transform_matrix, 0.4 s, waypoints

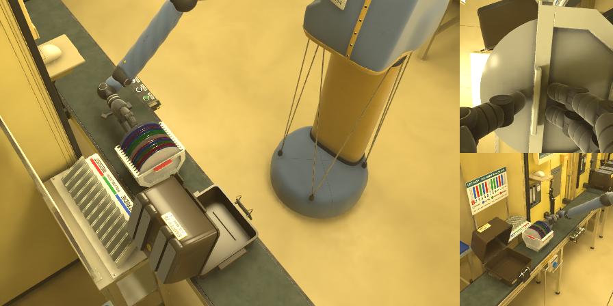R 850 -444 137, 20 98 0, 1 -1 -100, 24, tips 0 -24 176, 15 22 178, -15 23 178. Base. Camera 1495 619 1811, -41 -36 -84, -68 74 2
matrix: 0.980 0.007 0.201 0.850 -0.201 -0.005 0.980 -0.444 0.008 -1.000 -0.004 0.137; gripper: 0.024; thumb: 0.000 -0.024 0.176; index: 0.015 0.022 0.178; middle: -0.015 0.023 0.178
base: 0.000 0.000 0.000

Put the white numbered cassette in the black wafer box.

matrix: 0.979 -0.012 0.201 0.858 -0.202 -0.100 0.974 -0.408 0.009 -0.995 -0.101 0.176; gripper: 0.025; thumb: 0.000 -0.024 0.177; index: 0.015 0.022 0.177; middle: -0.015 0.022 0.177
